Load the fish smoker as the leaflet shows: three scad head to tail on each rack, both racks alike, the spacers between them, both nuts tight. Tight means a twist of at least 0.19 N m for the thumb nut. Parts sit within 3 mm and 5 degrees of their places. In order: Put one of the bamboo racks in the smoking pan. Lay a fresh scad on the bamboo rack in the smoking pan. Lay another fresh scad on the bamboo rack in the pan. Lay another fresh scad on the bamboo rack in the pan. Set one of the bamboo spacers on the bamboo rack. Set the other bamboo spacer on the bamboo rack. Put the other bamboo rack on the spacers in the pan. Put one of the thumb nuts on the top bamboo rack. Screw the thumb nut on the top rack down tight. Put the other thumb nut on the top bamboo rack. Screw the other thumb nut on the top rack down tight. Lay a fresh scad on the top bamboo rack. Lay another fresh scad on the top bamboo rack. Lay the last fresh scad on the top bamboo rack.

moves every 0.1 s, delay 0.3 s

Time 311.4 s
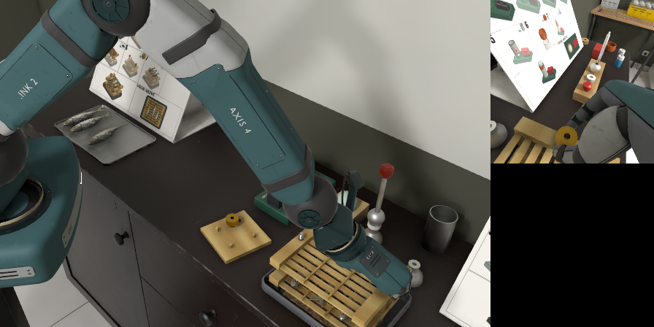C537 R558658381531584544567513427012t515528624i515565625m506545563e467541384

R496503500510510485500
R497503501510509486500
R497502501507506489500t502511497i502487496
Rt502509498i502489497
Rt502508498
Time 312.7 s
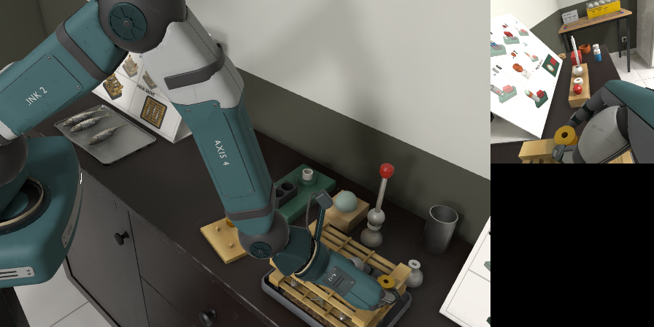C537 R557658381564558549552514416014t515527624i516567626m506545563e471546383

Ri500504499m500500506
Ri499500500m500500506
R501499500498498503500m500499505
R502498500494495509500m500499504
R502497500491492513500m500500503
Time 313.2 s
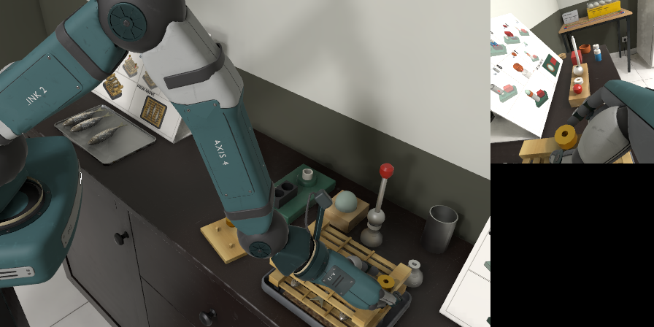C537 R557658381564559550553513416024t515520624i516574625m506544569e471546384

R502497501489490515500
R503497501489487515500
R504497501488486515500
R504497500487484514500
R504498501487482513500
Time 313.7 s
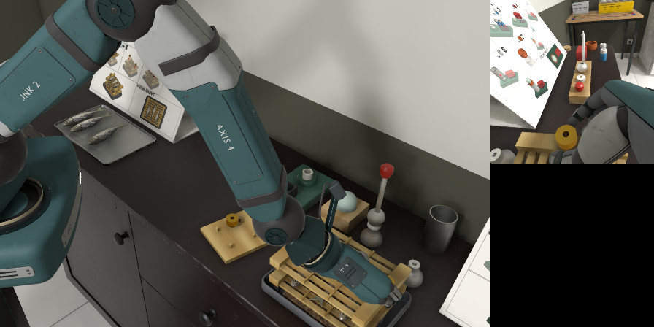C537 R558658382544576547561513422023t515520624i515573626m506544574e467541384

R504498502487480512500
R504498502487478510500
R503499502487477508500
R502500502487476507500
R502500503486476506500
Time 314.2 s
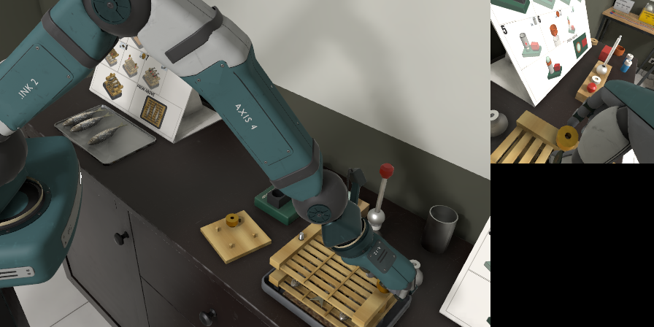C537 R558657382509594534581513443024t515520624i515573626m506544574e468542385

R502499503487475504500
R501499503487475503500
R500500504486474502500
R500500504486474500500
R500500503486475499500
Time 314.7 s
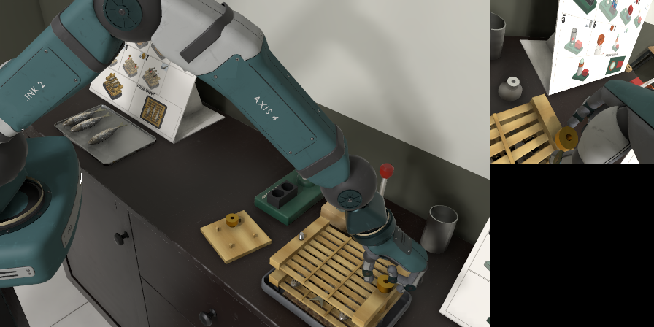C537 R559657382488599507598513482024t515520624i515573626m506544574e470544386

R499500503486476498500
R498501503486477497500
R498501504486477496500
R498501503486478494500
R497501502486480493500
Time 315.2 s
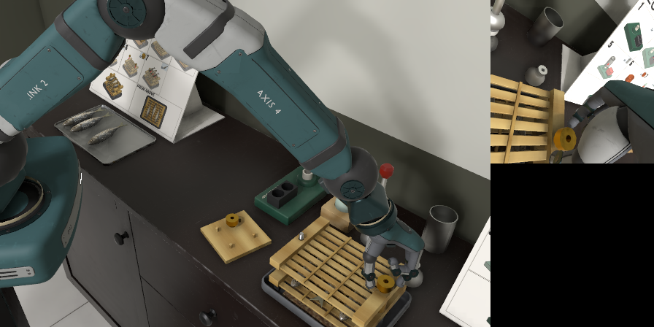C537 R558657382494597475596513526024t515520624i515573626m506544574e469543388

R496501502486481492500
R496501502486483491500
R497502502487485490500
R497502502487486489500
R497502501488488489500
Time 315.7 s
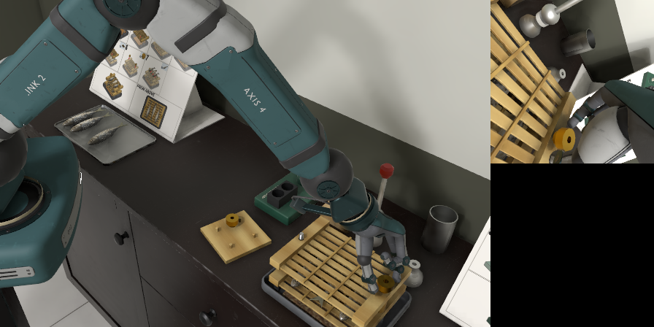C537 R558657383521586453580513558024t515520624i515573626m506544574e467541390

R498502500491492491500
R499501500
hold
hold
Rt500504500i500494500
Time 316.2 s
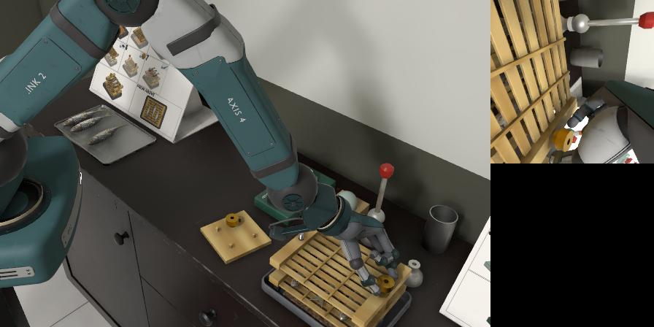C537 R558658383546569444569513572024t515520624i515573626m506544574e468541391

hold
Rt500504500i500493499
Rt500504500i500495499
Ri500496500
Rt500504500
Rt500502499i501497499
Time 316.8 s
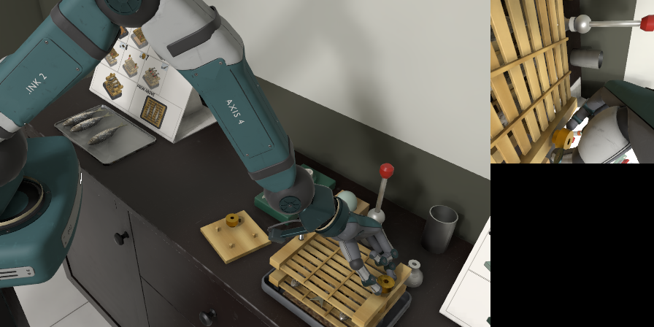C537 R558658383546569444569513572016t515524624i515567625m506544574e468541391

Rt500508498i501492497m500500498
Rt501514496i502486495m500500497
hold
R500500500500500501500t501515496i502487496m500500497
R501499499504504505500m500500497
R502498499509508508500m500500497
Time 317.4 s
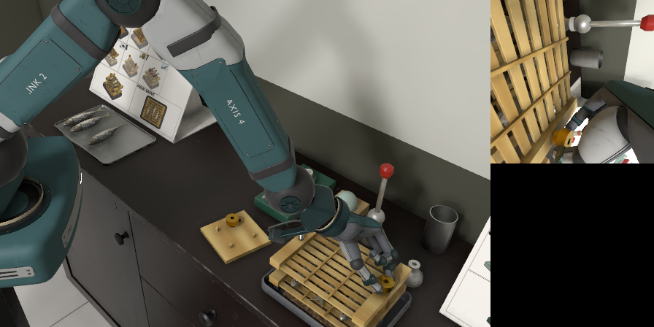C537 R558658383546569444569513571012t516527624i515564625m507544572e468541391

R503498499511511510500m500500497
R503498499512513510500
R503498499513514510500m500500497
R503498498513516509500
R503499498513517508500m500500497
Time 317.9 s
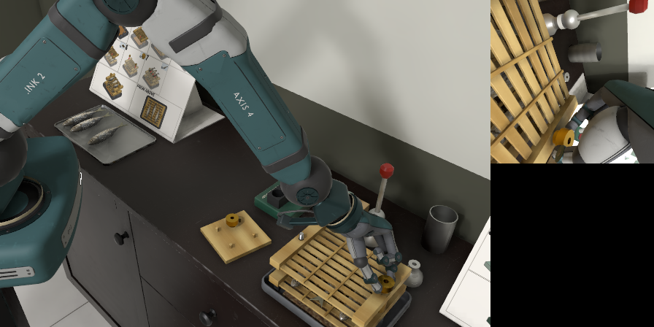C537 R558658383526583450577513562012t515527624i515564624m507544567e467541390

R503499498513518507500
R502499497513520506500
R502499497513521505500m500501498
R501499496513522504500
R501499496513523503500
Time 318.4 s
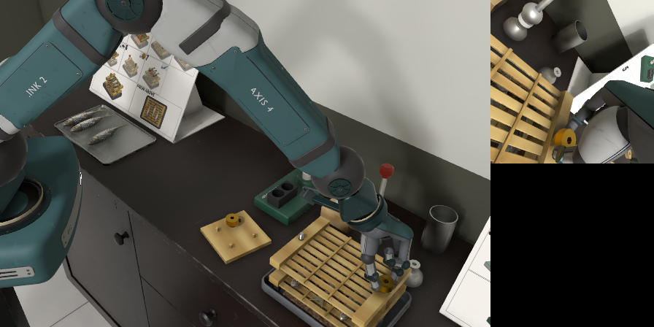C537 R558657383499595469592513536012t515527624i515564624m507544564e469543389

R501500497513523501500
R500499497513523500500
R499499496513524499500
R499500496513524498500
R498500497513523497500
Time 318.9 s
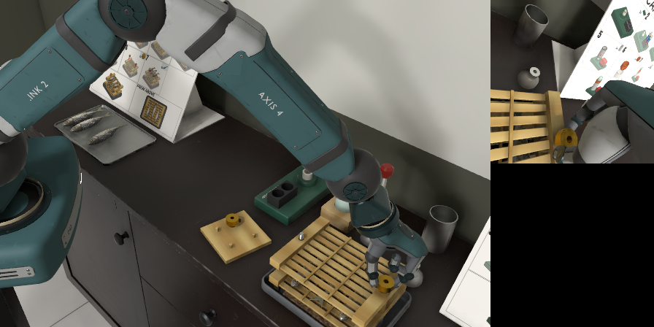C537 R559657382487599497599513497013t514527624i515564625m507545562e470544387

R497500497513523497500
R497500497513523495500
R497501497513522494500t503513497
R496501498512521493500
R496501498512520491500
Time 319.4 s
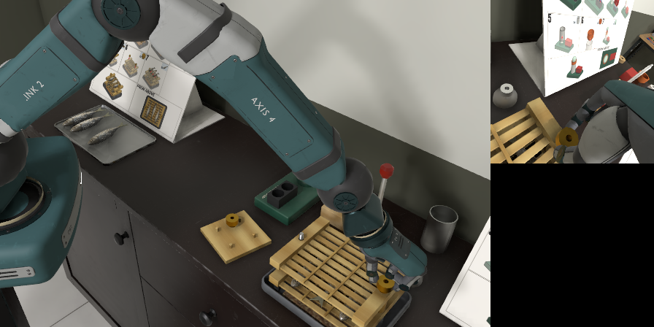C537 R559657382499597525589513456012t514528624i515565625m507545562e468543385

R495501499512519490500
R495502499513518489500
R495502500512516488500
R495502500511514487500
R495503500511512486500
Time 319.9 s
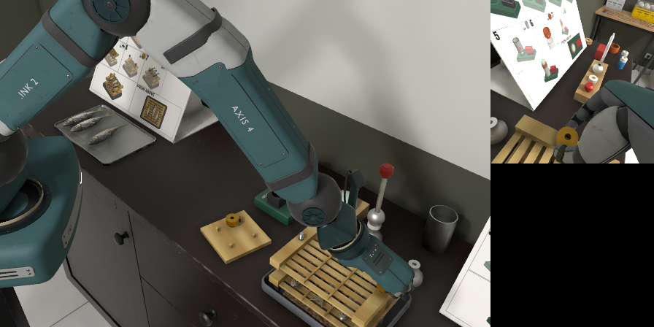C537 R558657381528586543569513429012t515528624i515565625m507545562e467541384

R496503500511511486500
R496503500510509486500
R496503500508507487500
R497502501505504492500
R498501501
